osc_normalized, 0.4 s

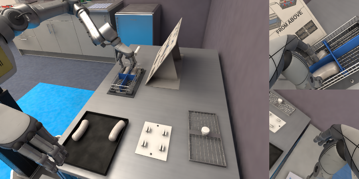R 585 -220 258, 0 0 -100, 100 0 0, 104, tips 9 -10 133, 25 112 135, 7 113 135, -11 113 131. L 543 455 68, -7 0 -100, -100 0 7, 38, tips 14 -23 133, 26 -77 136, 7 -78 136, -11 -46 60. Base. Camera 873 -338 583, -27 73 -63, 95 29 -7

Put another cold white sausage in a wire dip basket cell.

[0.000, 0.000, 0.000, 0.000, 0.000, 0.000, -1.00, 0.000, 0.000, 0.000, 0.000, 0.000, 0.000, 0.000, 0.000, 0.000, 0.000, 0.000, 0.000, -0.002, -0.005, 0.071, 0.000, 0.000, 0.000, 0.16, -0.002, 0.006, 0.001, 0.000, 0.000, 0.000, 0.000, 0.008, 0.001, 0.000, 0.000, 0.000, 0.000, 0.000, 0.000]
